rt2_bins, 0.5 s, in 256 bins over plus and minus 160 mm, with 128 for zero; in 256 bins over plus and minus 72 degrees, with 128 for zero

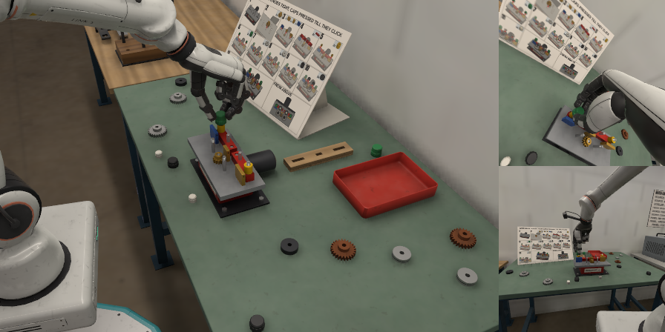R 500 261 144, 2 -3 -100, 98 21 1, 15, tips 22 47 176, 34 82 177, 9 85 177, -14 61 79, -31 59 72. Base. Camera 358 -676 755, 17 75 -64, 98 -22 0

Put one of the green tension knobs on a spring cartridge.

0 128 129 128 128 128 96 255 128 128 128 128 128 128 128 128 128 128 128 128 128 128 128 128 128 128
